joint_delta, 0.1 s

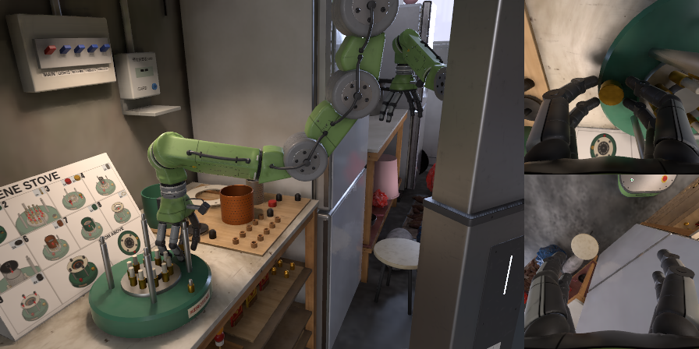R joints 14 -21 88 50 108 162 3, 465 -295 271, 0 0 -100, 0 100 0, 126, tips 18 -74 147, 18 74 147, -18 74 147, -18 -74 147. L joints 66 6 18 76 136 126 23, 255 588 66, 0 0 -100, -69 72 0, 38, tips 19 27 146, 18 -26 146, -18 -26 146, -18 26 146. Torso joints 795. Base. Camera -591 726 542, 87 -37 -33, -41 -91 -4

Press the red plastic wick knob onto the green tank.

L500499501501499501499497t500498501i500501501m500501501r500499500 B500500500
